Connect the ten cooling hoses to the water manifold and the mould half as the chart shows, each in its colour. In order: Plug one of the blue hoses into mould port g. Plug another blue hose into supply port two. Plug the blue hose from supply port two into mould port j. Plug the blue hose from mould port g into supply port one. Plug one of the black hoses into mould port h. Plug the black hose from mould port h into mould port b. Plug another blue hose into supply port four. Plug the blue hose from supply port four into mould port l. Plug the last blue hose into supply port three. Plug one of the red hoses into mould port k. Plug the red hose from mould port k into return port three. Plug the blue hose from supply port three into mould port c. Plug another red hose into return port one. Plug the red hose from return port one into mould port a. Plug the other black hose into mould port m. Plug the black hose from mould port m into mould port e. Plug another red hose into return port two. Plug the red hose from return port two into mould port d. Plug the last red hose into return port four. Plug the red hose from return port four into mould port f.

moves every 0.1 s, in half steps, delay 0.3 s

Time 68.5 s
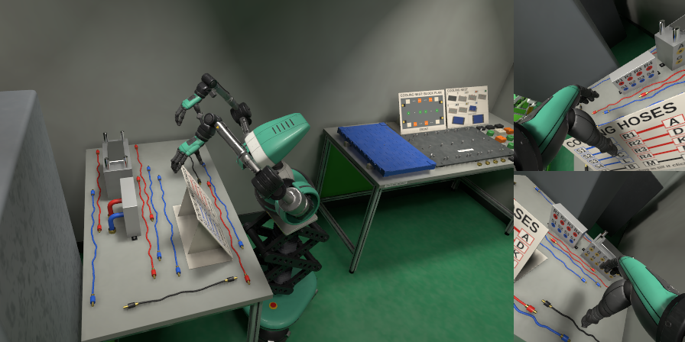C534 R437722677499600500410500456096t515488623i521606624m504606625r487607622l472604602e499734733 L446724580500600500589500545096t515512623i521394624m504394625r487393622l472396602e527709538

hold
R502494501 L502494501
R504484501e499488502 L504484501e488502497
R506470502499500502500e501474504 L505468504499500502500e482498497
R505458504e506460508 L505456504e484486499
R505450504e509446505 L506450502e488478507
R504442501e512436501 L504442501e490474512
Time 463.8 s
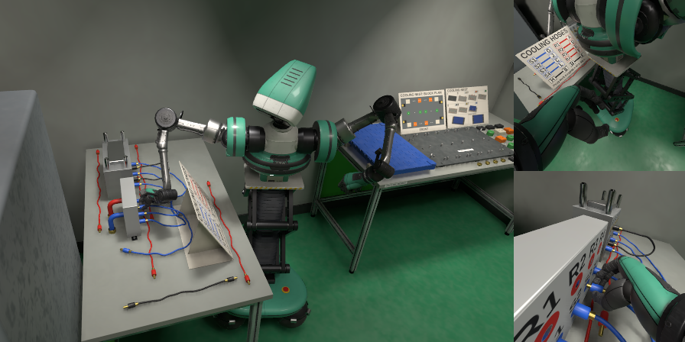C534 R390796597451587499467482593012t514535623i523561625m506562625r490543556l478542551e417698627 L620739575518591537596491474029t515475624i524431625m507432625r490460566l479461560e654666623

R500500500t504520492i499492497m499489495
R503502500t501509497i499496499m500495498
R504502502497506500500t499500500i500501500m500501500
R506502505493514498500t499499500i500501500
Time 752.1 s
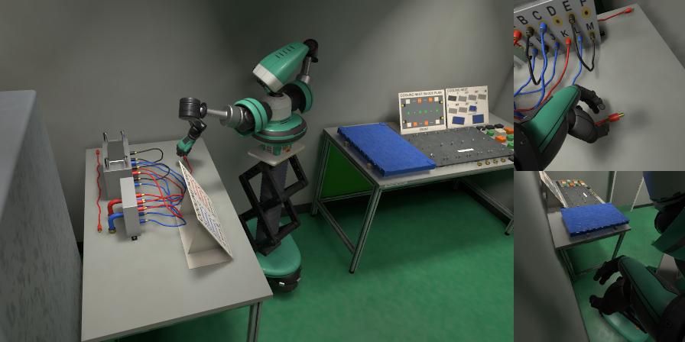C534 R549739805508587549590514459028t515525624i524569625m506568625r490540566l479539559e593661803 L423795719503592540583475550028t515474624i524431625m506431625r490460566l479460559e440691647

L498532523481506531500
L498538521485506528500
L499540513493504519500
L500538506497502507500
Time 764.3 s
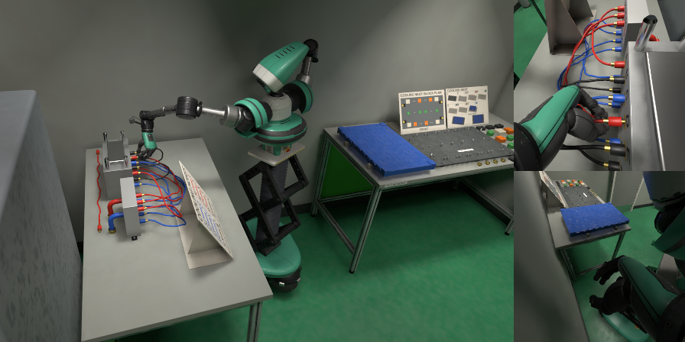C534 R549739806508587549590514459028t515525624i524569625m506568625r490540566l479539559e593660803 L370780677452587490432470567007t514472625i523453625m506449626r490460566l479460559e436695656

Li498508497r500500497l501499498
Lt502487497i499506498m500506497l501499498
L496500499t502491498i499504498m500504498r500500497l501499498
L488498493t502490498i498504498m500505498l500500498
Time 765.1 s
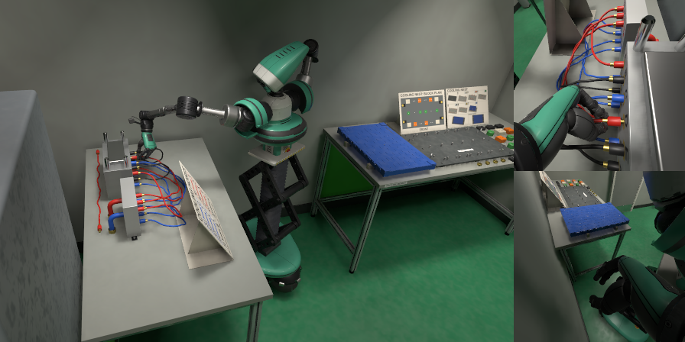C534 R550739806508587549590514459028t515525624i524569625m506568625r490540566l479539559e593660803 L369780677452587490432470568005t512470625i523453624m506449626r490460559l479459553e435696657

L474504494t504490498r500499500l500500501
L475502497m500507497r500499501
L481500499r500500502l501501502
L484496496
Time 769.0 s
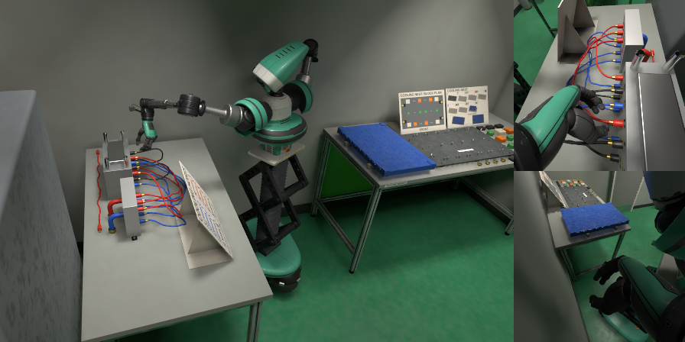C534 R549739806508587549590514459028t515525624i524569625m506568625r490540566l479539559e593660803 L372755677451587490433470567028t515474624i524432625m506432625r490460566l479461559e440687650

L498402488500506500500e520460504
L496418471501518498500e530456490
L494438450501528498500e535470466
L494468433501536498500
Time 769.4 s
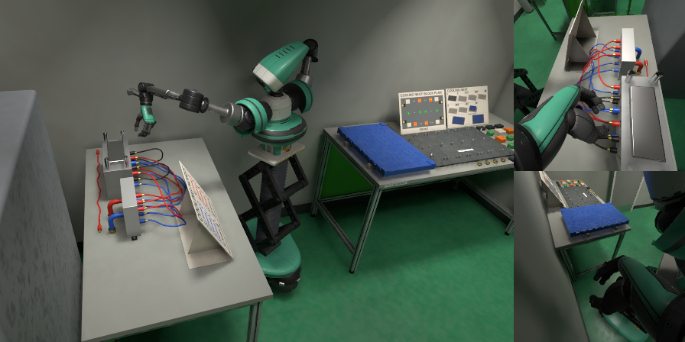C534 R549739806509587549590514459028t515525624i524569625m506568625r490540566l479539559e593660803 L371737677451587491433470568028t515474624i524432625m506432625r490460566l479461559e444680649

L493490426499540497500
L490500427499540497500
L489500429498540499500
L491502430500540500500
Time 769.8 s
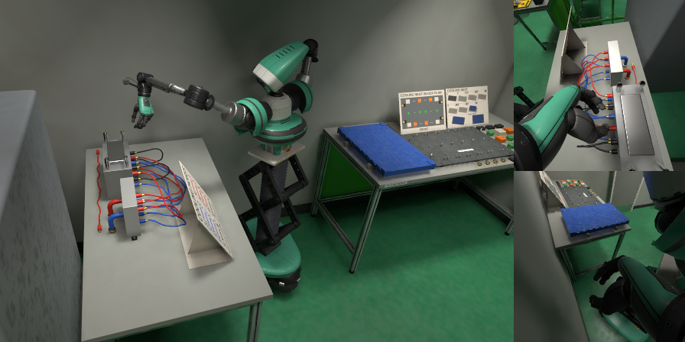C534 R549739806508587549590514459028t515525624i524569625m506568625r490540566l479539559e593660803 L370726666452588502449470580028t515474624i524432625m506432625r490460566l479461559e451678638

L490502432501540498500
L490500432499540497500
L491500430496540499500
L491500430498540499500
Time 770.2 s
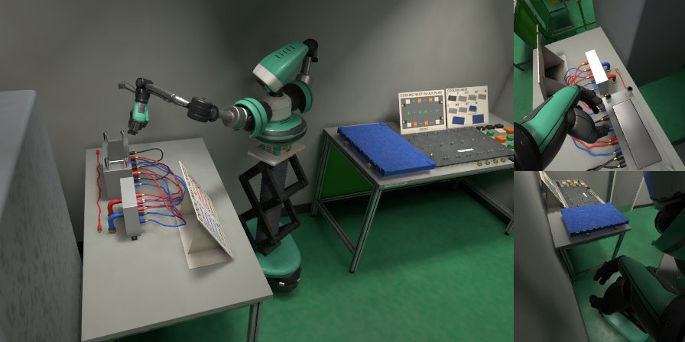C534 R549739806508587549590514459028t515525624i524569625m506568625r490540566l479539559e593660803 L368726652456588516474470592028t515474624i524432625m506432625r490460566l479461559e456687625

L491498430498540499500
L489498429498540499500
L489498429498540499500
L489498429498540499500
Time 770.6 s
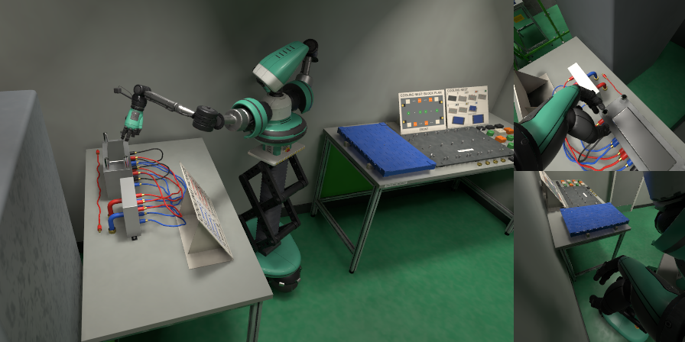C534 R549739806508587549590514459028t515525624i524569625m506568625r490540566l479539559e593660803 L366727638464589528501471596028t515474624i524432625m506432625r490460566l479461559e463689618

L489498429498540499500
L491500430496540499500
L490500432496540499500
L490500432496540499500
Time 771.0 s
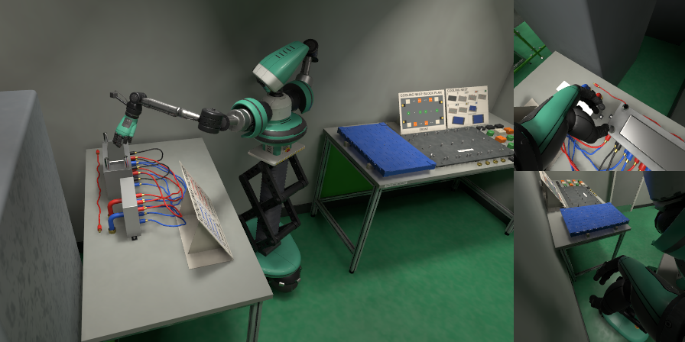C534 R549739806508587549590514459028t515525624i524569625m506568625r490540566l479539559e593660803 L364726624474589536528471592028t515474624i524432625m506432625r490460566l479461559e468690614

L488498433498538499500
L490500444498532499500
L494502461498524499500
L497500480
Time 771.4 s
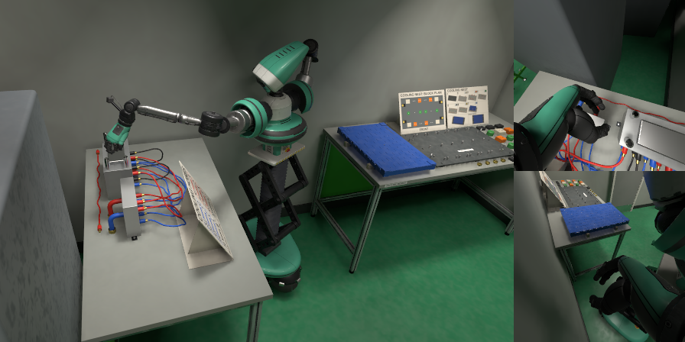C534 R549739806508587549590514459028t515525624i524569625m506568625r490540566l479539559e593660803 L362726609486590541553472580028t515474624i524432625m506432625r490460566l479461559e465694614

hold
hold
hold
B500500499
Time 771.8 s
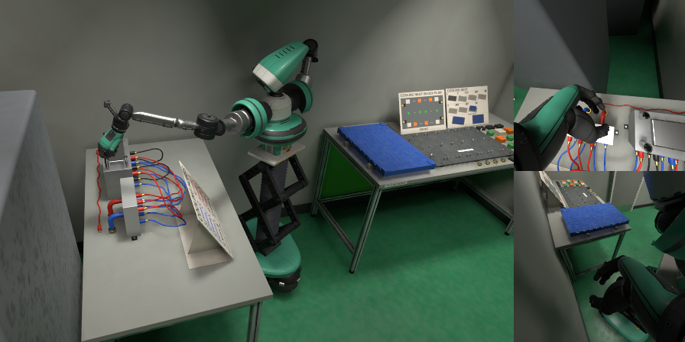C534 R549739805508587549590514459028t515525624i524569625m506568625r490540566l479539559e593660803 L361727602493591542563472572028t515474624i524432625m506432625r490460566l479461559e462696616

B503503492
B509507480
B516512464
B522517451
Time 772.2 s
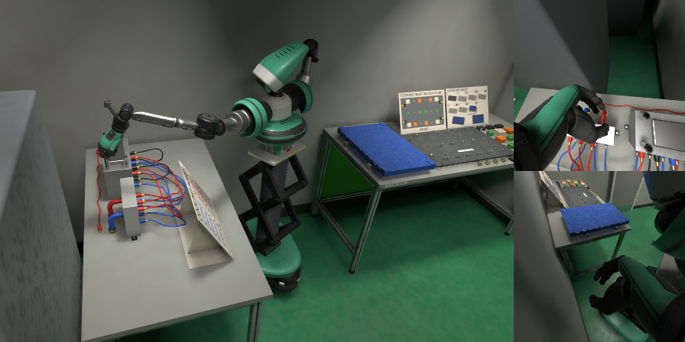C534 R550739805509587549590514458028t515525624i524569625m506568625r490540566l479539559e593660803 L360726604493591542564472572028t515474624i524432625m506432625r490460566l479461559e461696617

B528521439
B532524431
B534525425
B535525423
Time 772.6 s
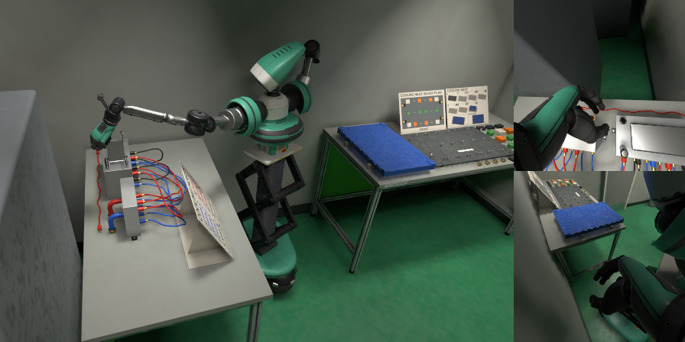C534 R551739805514587548585515449028t515525624i524569625m506568625r490540566l479539559e595660797 L342726625497591542571472565028t515474624i524432625m506432625r490460566l479461559e439696630

B534524424
B532524429
B528521438
B523518449
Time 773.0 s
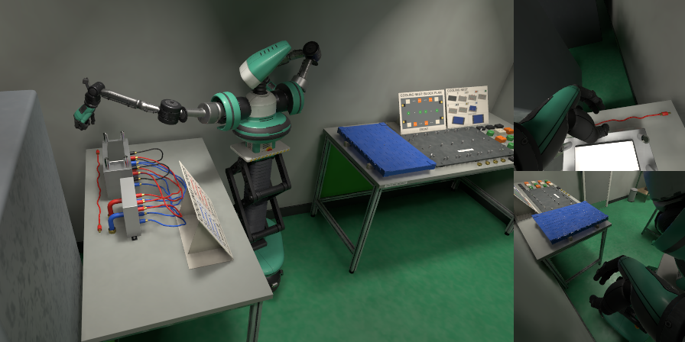C534 R554739805524587544572514432028t515525624i524569625m506568625r490540566l479539559e595660787 L310727673506591542583472548028t515474624i524432625m506432625r490460566l479461559e407696657

B516513462
B510508477
hold
hold
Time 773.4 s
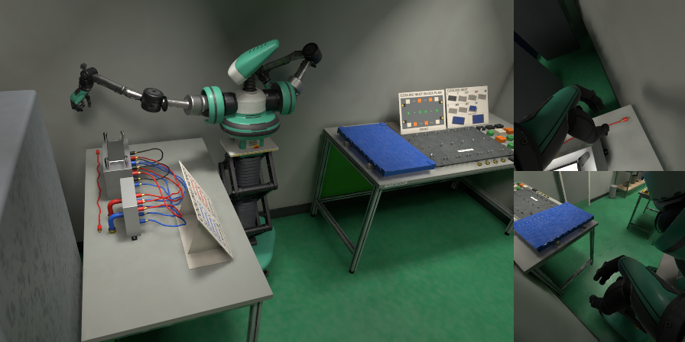C534 R556739805531587539560514421028t515525624i524569625m506568625r490540566l479539559e594660780 L294727716513591540590472534028t515474624i524432625m506432625r490460566l479461559e388696681

hold
L500500498500502500500
hold
hold
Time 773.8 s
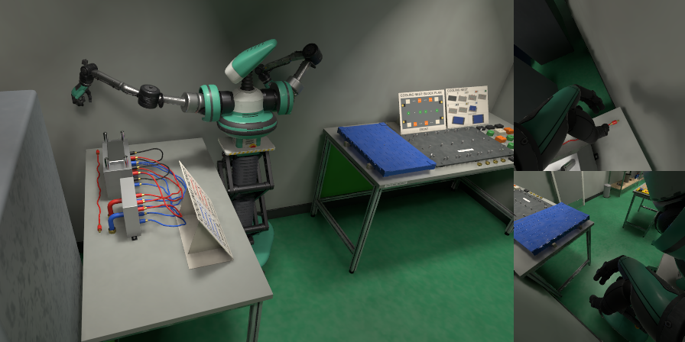C534 R557739804532587538557514419028t515525624i524569625m506568625r490540566l479539559e594660780 L293726722514591540591472531028t515474624i524432625m506432625r490460566l479461559e387696683

hold
hold
L502524500
L500554502
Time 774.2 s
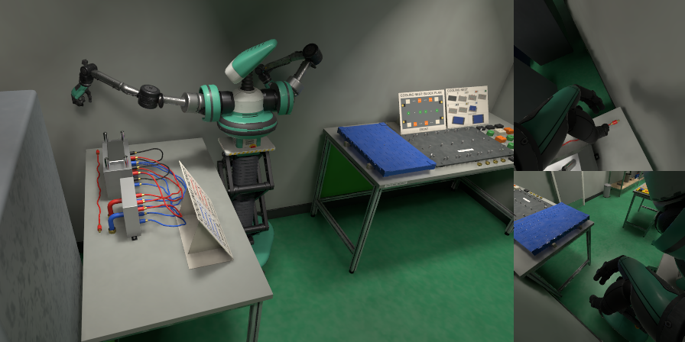C534 R556739804532587538558514419028t515525624i524569625m506568625r490540566l479539559e594660780 L292727722515591539591472530028t515474624i524432625m506432625r490460566l479461559e387696683

L501582504
L501596504
L501604506
L501606504
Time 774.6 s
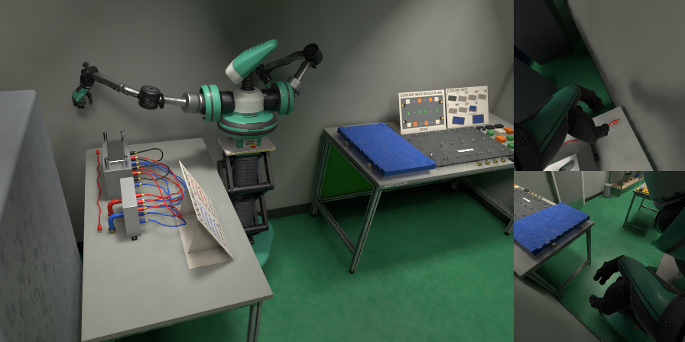C534 R557739804532587538558514419028t515525624i524569625m506568625r490540566l479539559e594660780 L293736722515591539591472530028t515474624i524432625m506432625r490460566l479461559e388698681

L501606504
L501606504
L501606506
L501606504
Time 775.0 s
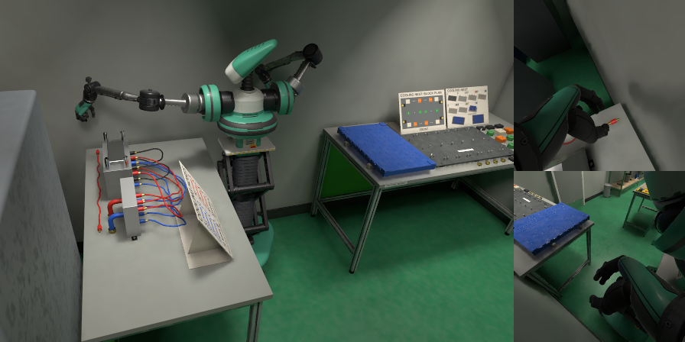C534 R557739804532587538558514419028t515525624i524569625m506568625r490540566l479539559e594660780 L293756723515591540591472530028t515474624i524432625m506432625r490460566l479461559e387701680

L501606504
L503602504498500502500
L503584504
L500560502
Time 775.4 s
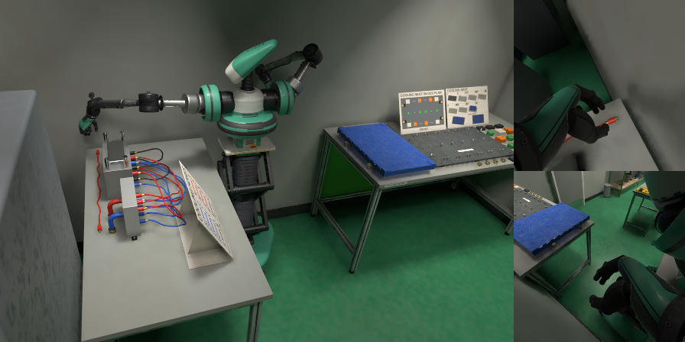C534 R557739804532587538558514419028t515525624i524569625m506568625r490540566l479539559e594660780 L293778724515591540591472530028t515474624i524432625m506432625r490460566l479461559e385706683

L500530500
hold
hold
hold
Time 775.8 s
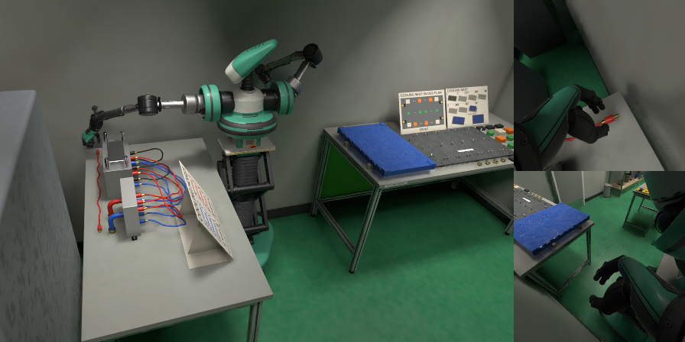C534 R557739804532587538558514419028t515525624i524569625m506568625r490540566l479539559e594660780 L293794724514591539591472530028t515474624i524432625m506432625r490460566l479461559e383711687

L500500500
hold
hold
L498500502
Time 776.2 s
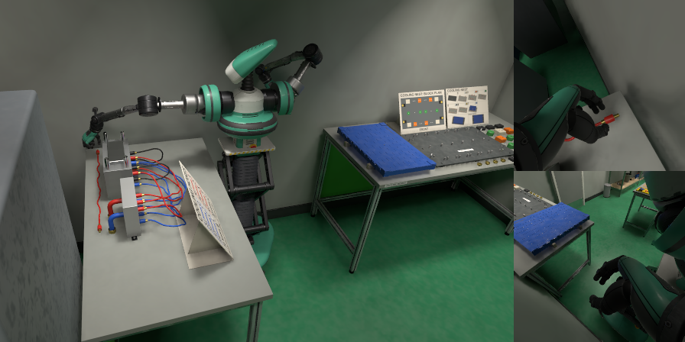C534 R557739804532587538558514419028t515525624i524569625m506568625r490540566l479539559e594660780 L293794724514591539591473530028t515474624i524432625m506432625r490460566l479461559e383711687

hold
hold
hold
L502506502495500507500
L505514505488500516500
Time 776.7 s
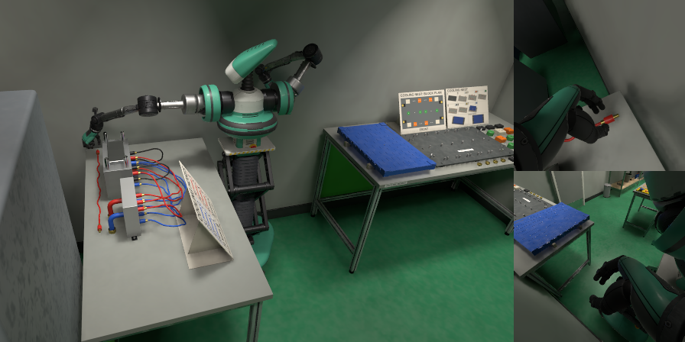C534 R557739804532587538558514419028t515525624i524569625m506568625r490540566l479539559e594660780 L293794725514591539591473530028t515474624i524432625m506432625r490460566l479461559e383711688

L505520509481502523500
L506524511478502528500
L506532513480502527500
L506538513481500525500
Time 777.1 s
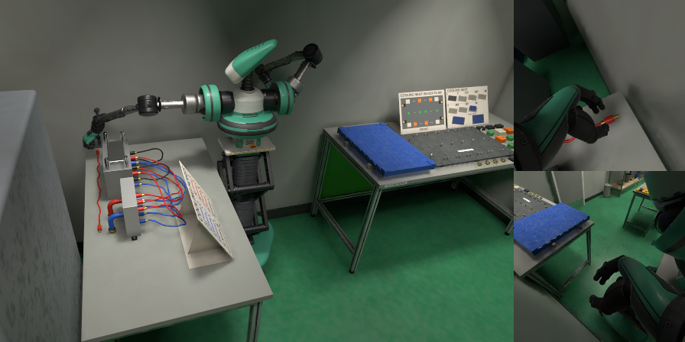C534 R557739804532587538558514419028t515525624i524569625m506568625r490540566l479539559e594660780 L293797725505595532593484532028t515474624i524432625m506432625r490460566l479461559e383709687

L503540510489500518500
L501538504
L500530498
L500520500
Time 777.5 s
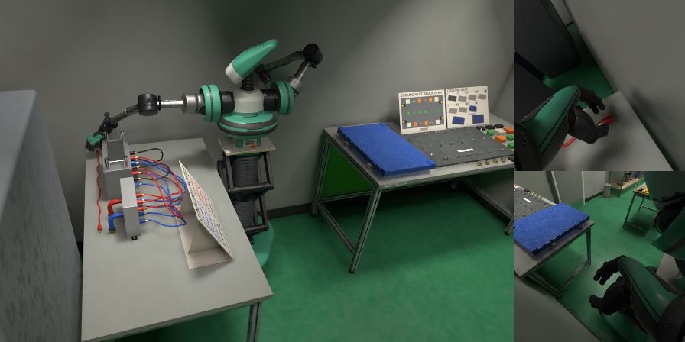C534 R557739804532587538558514419028t515525624i524569625m506568625r490540566l479539559e594660780 L294803727491597521595503532028t515474624i524432625m506432625r490460566l479461559e383711689

L500508500
Lt500497500m500501500
Lt501492499i499502500m500503500r500499498l500500498
Lt501487497i499505499m500506498r500500497l501500497
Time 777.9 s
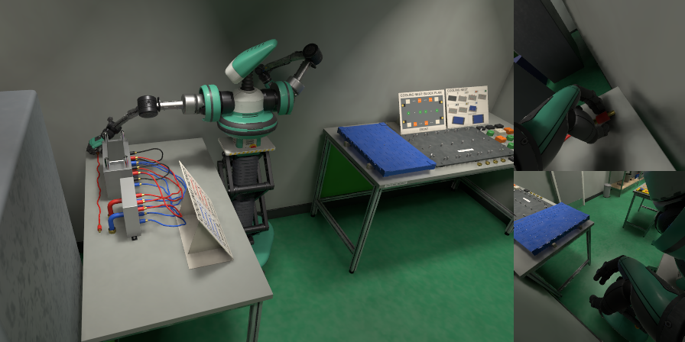C534 R557739804532587538558514419028t515525624i524569625m506568625r490540566l479539559e594660780 L294808727488597520595505531028t515475624i524432625m506432625r490460566l479461559e382713690

Lt501486496i499506499m500506498
L500504500500500500500t501488496i500507498m500507498r500500497l501499497
L502500502t501490497m500506499r500500497
L502498502i499507499m500506499l500500498
